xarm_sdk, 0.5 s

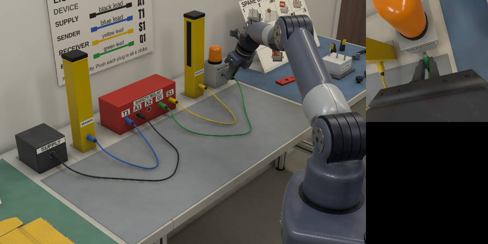R 439 -637 854, 39 -22 -89, -48 -88 0, 14. Base. Camera 147 1142 1660, 23 -84 -49, -97 -25 -1
arm.set_servo_cartesian([438.8, -637.4, 853.8, 180.0, -26.8, -28.6])
arm.set_gripper_position(106)
base.move(0.0, 0.0, 0.0)

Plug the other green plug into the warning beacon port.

arm.set_servo_cartesian([446.5, -641.7, 854.2, 179.9, -26.8, -28.6])
arm.set_gripper_position(0)
